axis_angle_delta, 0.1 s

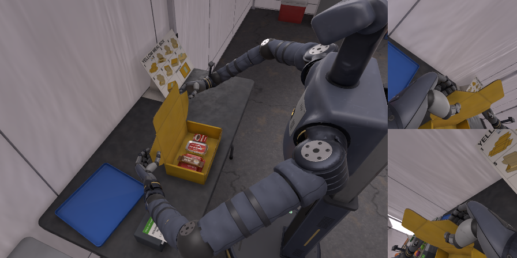R 601 -252 971, -1 100 0, 100 1 -9, 29, tips 15 25 124, 21 69 125, 4 69 125, -12 70 121, -28 71 109. L 599 118 968, 1 -100 -1, -100 -1 9, 30, tips 15 -25 125, 21 -70 125, 4 -69 125, -12 -69 121, -27 -73 109. Base. Camera 218 621 1759, 25 -63 -73, -94 -34 -3

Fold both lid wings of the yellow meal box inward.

right position: 0.0 0.0 0.0; gripper: 2.1; thumb: 0.0 0.4 0.0; index: 0.0 -0.4 0.0; middle: 0.0 -0.5 0.0; ring: 0.0 -0.4 0.0; little: 0.0 -0.5 0.0
left position: 0.0 0.0 0.0; gripper: 2.3; thumb: 0.0 -0.4 0.0; index: 0.0 0.3 0.0; middle: 0.0 0.4 0.0; ring: 0.0 0.5 0.0; little: 0.0 0.4 0.0
base: 0.0 0.0 0.0
